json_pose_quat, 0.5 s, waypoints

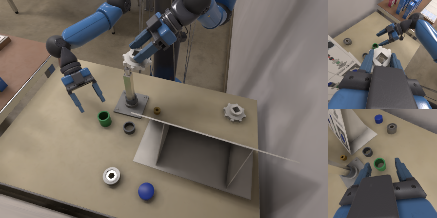R 491 -262 102, 60 51 -61, 65 -76 0, 70. L 411 -99 288, 29 -73 -62, -93 -36 0, 49. Base. Camera 886 -16 689, -56 2 -83, -5 100 6
{"right": {"position": [0.491, -0.262, 0.102], "rotation": [0.153, -0.843, -0.308, -0.414], "gripper": 0.070}, "left": {"position": [0.411, -0.099, 0.288], "rotation": [0.246, 0.742, -0.508, 0.360], "gripper": 0.049}, "base": [0.000, 0.000, 0.000]}

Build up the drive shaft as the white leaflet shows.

{"right": {"position": [0.490, -0.261, 0.102], "rotation": [0.152, -0.843, -0.308, -0.413]}, "left": {"position": [0.410, -0.136, 0.279], "rotation": [0.237, 0.748, -0.510, 0.351], "gripper": 0.039}}
